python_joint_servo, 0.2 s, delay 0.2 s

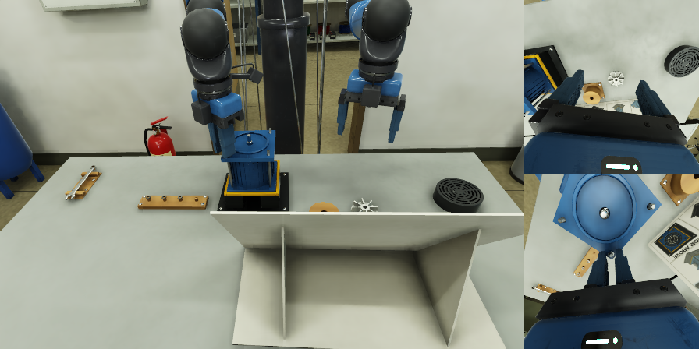R joints -11 14 88 0 -103 54, 515 -129 171, 0 0 -100, 68 73 0, 17. L joints -7 5 101 0 -105 -13, 460 171 169, 0 0 -100, 34 94 0, 94. Torso joints 840. Camera 1042 -4 525, -78 -7 -63, -5 100 -6
right.servo_j([-0.196, 0.248, 1.542, 0.000, -1.790, 0.950])
right.gripper.move(0.017)
left.servo_j([-0.117, 0.080, 1.754, 0.001, -1.834, -0.228])
left.gripper.move(0.094)
torso.move(0.840)

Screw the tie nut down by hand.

right.servo_j([-0.198, 0.255, 1.532, 0.000, -1.786, 0.645])
